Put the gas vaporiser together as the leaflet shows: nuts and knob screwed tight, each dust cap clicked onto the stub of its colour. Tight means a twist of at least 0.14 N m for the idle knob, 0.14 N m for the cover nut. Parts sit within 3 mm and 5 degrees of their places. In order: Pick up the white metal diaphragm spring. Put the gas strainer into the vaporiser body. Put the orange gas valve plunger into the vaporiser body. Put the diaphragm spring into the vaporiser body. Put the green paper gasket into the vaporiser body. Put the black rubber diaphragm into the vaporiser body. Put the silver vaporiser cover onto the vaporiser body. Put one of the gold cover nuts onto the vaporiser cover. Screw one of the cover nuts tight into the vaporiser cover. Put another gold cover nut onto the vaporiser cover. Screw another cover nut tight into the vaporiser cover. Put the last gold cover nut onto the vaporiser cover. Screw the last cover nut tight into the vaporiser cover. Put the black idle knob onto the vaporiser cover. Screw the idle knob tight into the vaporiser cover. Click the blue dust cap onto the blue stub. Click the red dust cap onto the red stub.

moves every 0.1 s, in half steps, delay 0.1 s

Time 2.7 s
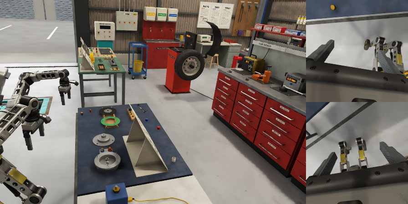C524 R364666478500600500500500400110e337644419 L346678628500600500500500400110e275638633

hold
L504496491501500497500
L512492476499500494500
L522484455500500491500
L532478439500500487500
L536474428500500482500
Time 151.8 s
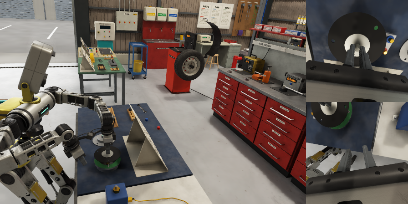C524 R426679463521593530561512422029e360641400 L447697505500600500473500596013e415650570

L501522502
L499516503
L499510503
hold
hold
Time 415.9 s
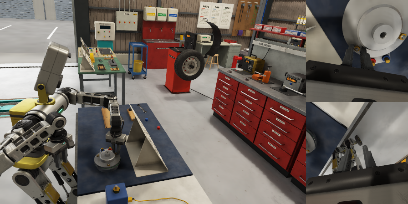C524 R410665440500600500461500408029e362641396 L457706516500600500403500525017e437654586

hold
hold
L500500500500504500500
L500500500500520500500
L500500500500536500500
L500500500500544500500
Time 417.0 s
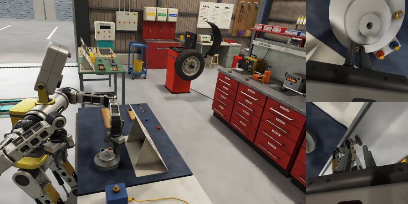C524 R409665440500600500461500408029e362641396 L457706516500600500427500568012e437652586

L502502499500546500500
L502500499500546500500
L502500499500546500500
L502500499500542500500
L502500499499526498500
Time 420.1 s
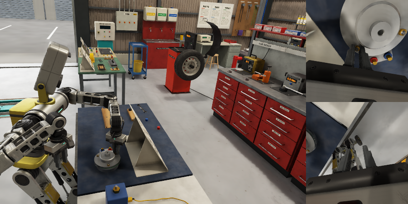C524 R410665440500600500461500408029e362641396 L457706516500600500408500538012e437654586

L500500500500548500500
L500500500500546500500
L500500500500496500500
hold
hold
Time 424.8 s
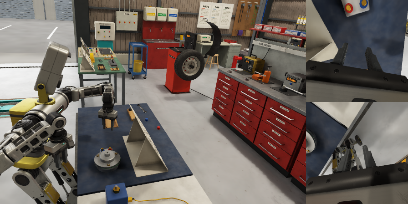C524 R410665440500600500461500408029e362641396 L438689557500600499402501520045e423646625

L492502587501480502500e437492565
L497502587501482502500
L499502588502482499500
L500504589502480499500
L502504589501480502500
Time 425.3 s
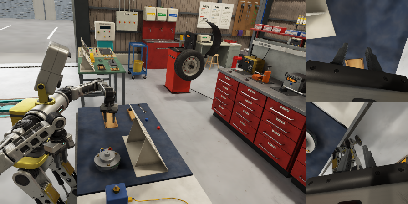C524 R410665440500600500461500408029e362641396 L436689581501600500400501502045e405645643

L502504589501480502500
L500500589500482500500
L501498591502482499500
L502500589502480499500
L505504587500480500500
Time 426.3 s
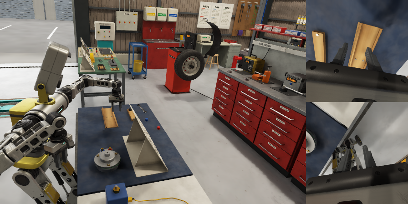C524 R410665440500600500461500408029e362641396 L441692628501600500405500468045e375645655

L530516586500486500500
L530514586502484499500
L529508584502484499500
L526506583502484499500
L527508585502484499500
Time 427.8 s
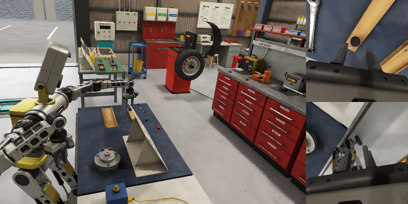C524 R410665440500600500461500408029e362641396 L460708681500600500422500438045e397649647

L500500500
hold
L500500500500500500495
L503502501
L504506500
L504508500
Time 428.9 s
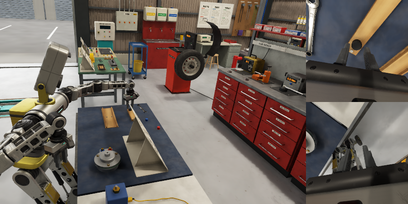C524 R410665440500600500461500408029e362641396 L461711682500600500422500438036e399651646

L503512501
L503512501
L501512502
L500508500
L500504500
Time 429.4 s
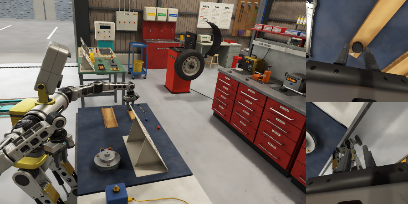C524 R410665440500600500461500408029e362641396 L462714682500600500422500438036e400652645

L500502500
hold
hold
L500500500500500500496
hold
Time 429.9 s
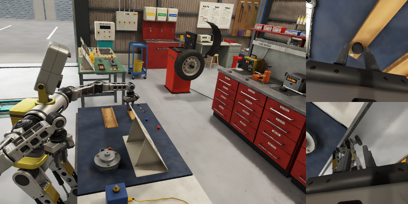C524 R410665440500600500461500408029e362641396 L462714682500600500422500438036e400652645

L499500498
hold
hold
L500500500500500500487
hold
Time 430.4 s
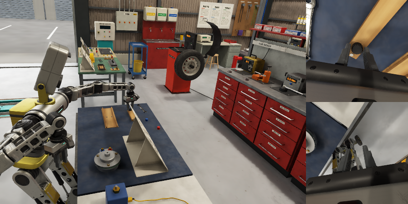C524 R410665440500600500461500408029e362641396 L462714682500600500422500438026e400652645

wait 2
L500498500
L498494501
L498490501
L500490500
L500490500
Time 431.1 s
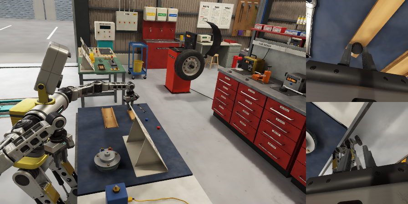C524 R410665440500600500461500408029e362641396 L462713682500600500422500438026e399652646

L500488500
L500486500
L502488499
L503488501
L502488499
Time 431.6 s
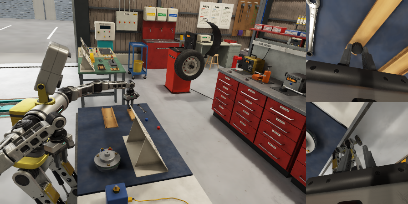C524 R410665440500600500461500408029e362641396 L462710682500600500422500438026e399651646

L499490498
L497490499
L499490498
L502492499
hold
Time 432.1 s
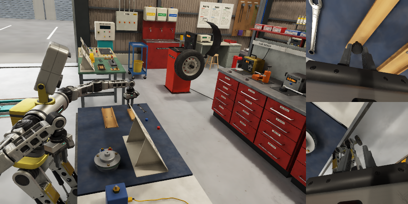C524 R410665440500600500461500408029e362641396 L462707681500600500422500438026e399650646

L500498500
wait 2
L501482502
L502462499
L497444490500498500500
L492440479500496500500
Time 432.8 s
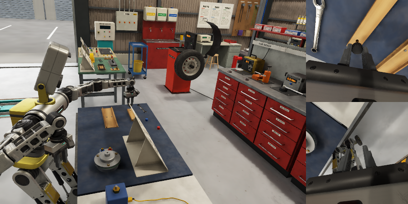C524 R410665440500600500461500408029e362641396 L462703682501600500422500438026e399648646

L482454460500490500500
L475476437500484500500
L469488424498482501500
L466490419498482501500
L465488417498482501500
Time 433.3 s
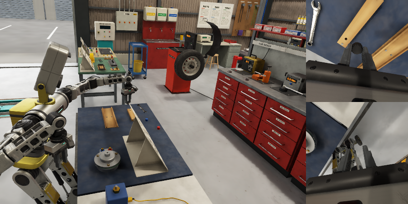C524 R410665440500600500461500408029e362641396 L457693669501600501429501430026e387646651

L467488416498482501500
L470488414496482502500
L471490416498480501500
L469488417498480501500
L469484417498482501500
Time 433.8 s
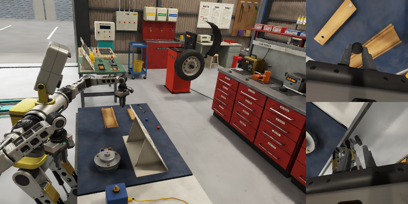C524 R410665440500600500461500408029e362641396 L449689647501600501442501419026e377645654

L469484417498482501500
L470488414498482501500
L470490414498482501500
L471490416498480501500
Re500502500 L475492414498478501500e522494495
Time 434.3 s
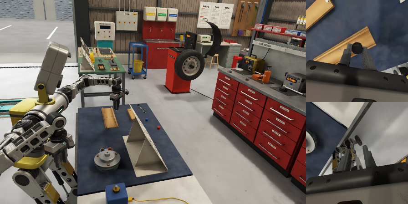C524 R410665440500600500461500408029e362641396 L440685625501600501456501410026e376645654

L481496413498476501500
L486496411498474501500
L491498411498472501500
L493498410498470501500
L493498410498470501500
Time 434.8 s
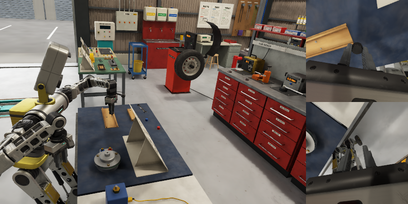C524 R410665440500600500461500408029e362641396 L435684601500600501478501402026e386644652

L495498409500470500500e572494466
L495496409500470500500e574490461
L494496411500468500500e573490454
L493498414498468501500e569492450
L492498412498470501500e568490444
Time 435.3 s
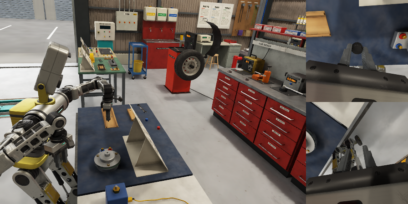C524 R410665440500600500461500408029e362641396 L434683577500600501506501400026e406642642

L494498411499470498500
L498500411499472498500
L507502411498472501500
L516500411498474501500
L520500411500478500500
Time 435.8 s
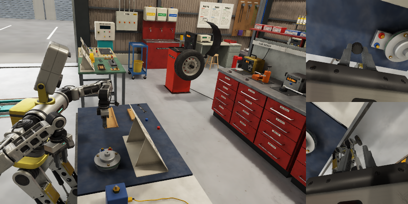C524 R410665440500600500461500408029e362641396 L433683553500600501533501405026e424640623

L523500412499480498500
L523498412499478498500
L521496413499478498500
L522496415500478500500e520486416
L523496417498480501500e514486421
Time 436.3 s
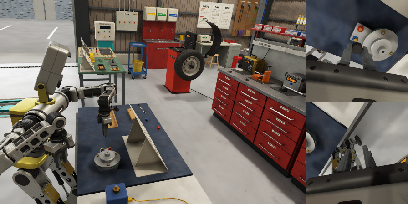C524 R410665440500600500461500408029e362641396 L439683529500600501552501414026e435638600

L525496420497480499500
L522502424499478498500
L519508430499480498500
L512518453499488498500
L507526479
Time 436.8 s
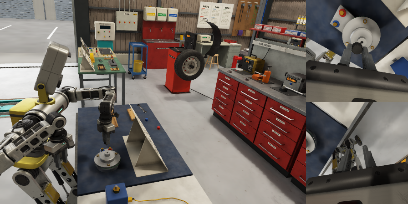C524 R410665440500600500461500408029e362641396 L444683508499600501567501426026e437636579

L502518495
L502506499
hold
hold
L501504502
L501508502
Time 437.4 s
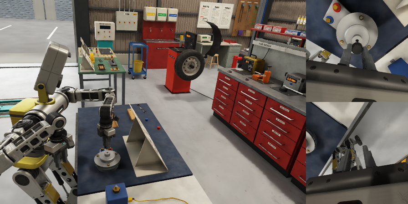C524 R410665440500600500461500408029e362641396 L445687505500600500569500427026e437638577

L504514503
L504518503
L503518501
L500514500
hold
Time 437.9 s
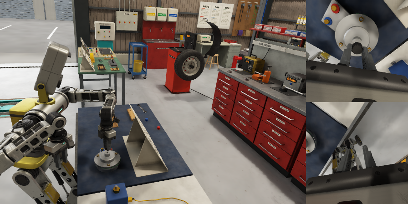C524 R410665440500600500461500408029e362641396 L446690506500600500569500427026e437640577

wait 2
L500500500
hold
L501502502
hold
L500504500
hold
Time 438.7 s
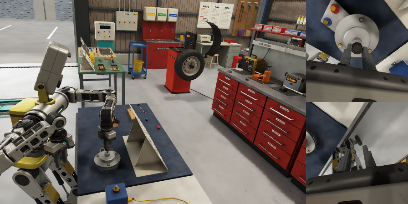C524 R410665440500600500461500408029e362641396 L446691506500600500569500427026e437641577

L499504498
hold
L500504500
L500504500
L500504500
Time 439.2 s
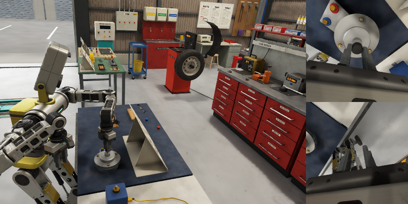C524 R410665440500600500461500408029e362641396 L446692506500600500569500427026e437641577

L501504502
hold
L500504500
L500506500
hold
L500500500
L503500501
hold
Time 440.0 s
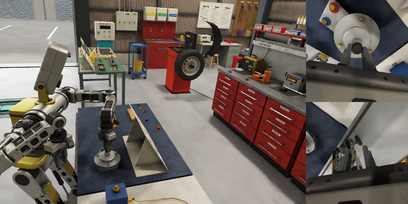C524 R409665440500600500461500408029e362641396 L446693506500600500569500427026e437642577

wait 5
L501500502
L500500500
hold
L500502500
hold
L500504500
L499504498
L499506498
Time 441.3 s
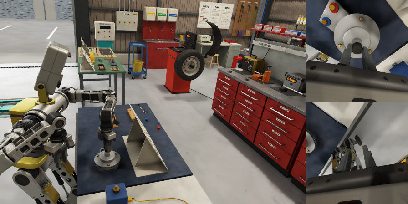C524 R409665440500600500461500408029e362641396 L446693506500600500569500427026e437642577

hold
L500502500
L501502502
L501504502
hold
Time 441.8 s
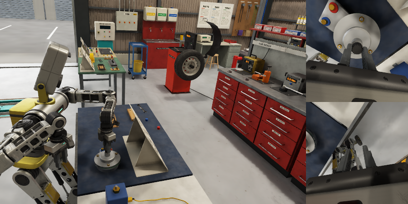C524 R410665440500600500461500408029e362641396 L446694506500600500569500427026e437642577

L503502501
L501502502
L501504502
L503504501
L503504501500500500504
L503506501
hold
L500500500
hold
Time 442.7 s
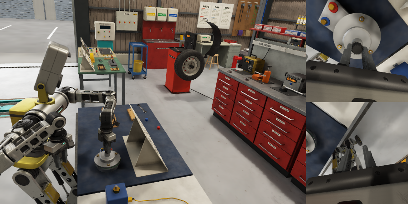C524 R409665440500600500461500408029e362641396 L446695506500600500569500427026e437643577

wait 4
L503502501
L503502501500502500500
L503502501500518500500
L503502501500538500500
L503502501500560500500
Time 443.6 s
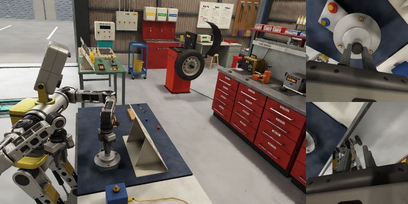C524 R409665440500600500461500408029e362641396 L446695506500600500565500424026e437643577

L503502501500578500500
L503502501500592500500
L502502499500600500500e500500500
L502502499500604500500
L502502499500606500500
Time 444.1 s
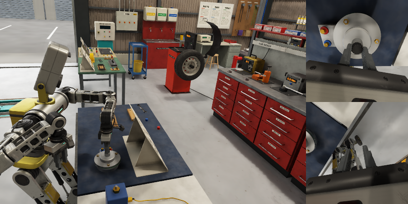C524 R409665440500600500461500408029e362641396 L446695506500600500497500400026e437644577

L502502499500604500500
L502502499500604500500e499498498
L502502499500604500500
L502502499500606500500
L501502497500606500500
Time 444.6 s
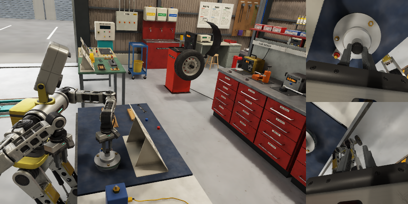C524 R409665440500600500461500408029e362641396 L446695506500600500417500445026e437644577

L501502497499604498500e500496500
L501502497498604501500
L501502497500604500500
L501502497500604500500
L499502498498604501500
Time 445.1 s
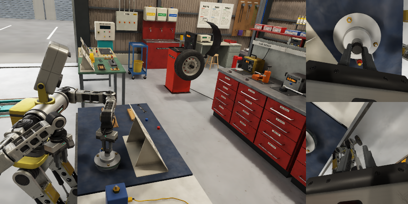C524 R409665440500600500461500408029e362641396 L446695506500600500407500537026e437644577

L498502496498604501500e499500498
L498502496500604500500
L498502496500604500500
L498502496500604500500e499498503
L497502499498604501500
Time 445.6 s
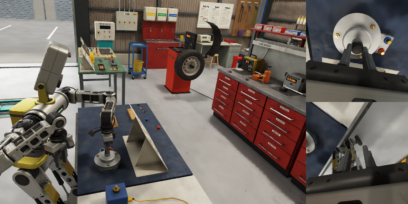C524 R410665440500600500461500408029e362641396 L446695506500600500477500597026e437644577

L497502499500604500500
L497502499500604500500
L497500499501596502500
L499500498501560502500
L499500498500524500500e500496500
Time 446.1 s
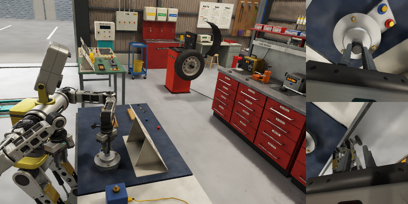C524 R410665440500600500461500408029e362641396 L446695506500600500565500576026e437644577

hold
hold
L498500501500498500514
L500500500498498501508
L500500500500492500500
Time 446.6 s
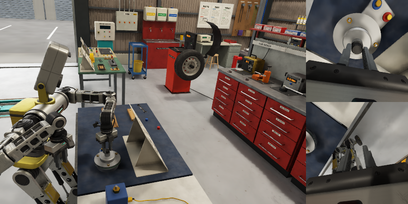C524 R410665440500600500461500408029e362641396 L446695506500600500573500569041e437644577

L500500500500456500500
L500500500500416500500
L501502502500396500500e499498498
L501500502500392500500
L500498500500392500500
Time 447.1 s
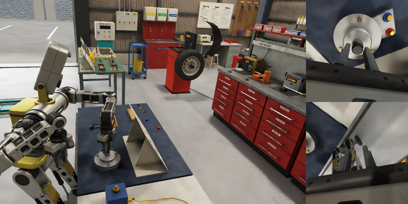C524 R410665440500600500461500408029e362641396 L446695506500600500529500596034e437644577

L500500500500392500500e500498500
L500500500500392500500
L500500500500392500500
L500502500500392500500e499496503
L502502499500392500500
